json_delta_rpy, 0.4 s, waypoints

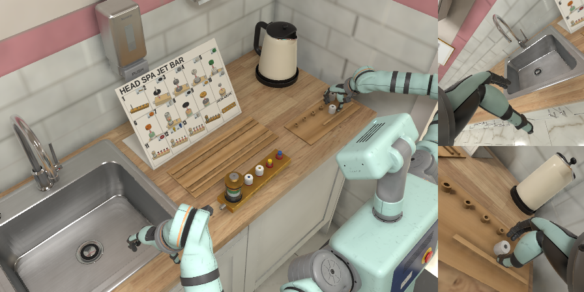R 513 -441 40, 0 0 -100, 99 -14 0, 41, tips 13 13 104, 20 66 105, 5 67 105. L 356 477 272, 0 1 -100, -91 -42 -1, 81, tips 13 10 103, 18 -89 104, 3 -90 105. Base. Camera -89 690 1118, 50 -46 -73, -68 -73 -1

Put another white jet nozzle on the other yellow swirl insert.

{"right": {"position": {"x": 1.1, "y": 0.3, "z": -12.1}, "rotation": {"roll": 0.3, "pitch": 0.0, "yaw": -0.1}, "grip": 0.24, "thumb": {"thumb_x": 0.0, "thumb_y": 10.2, "thumb_z": 0.0}, "index": {"index_x": 0.0, "index_y": -10.1, "index_z": 0.0}, "middle": {"middle_x": 0.0, "middle_y": -9.6, "middle_z": 0.0}}, "left": {"position": {"x": 0.0, "y": -0.3, "z": 0.2}}, "base": {"forward": 0.5, "left": 0.4, "turn_left": 0.0}}
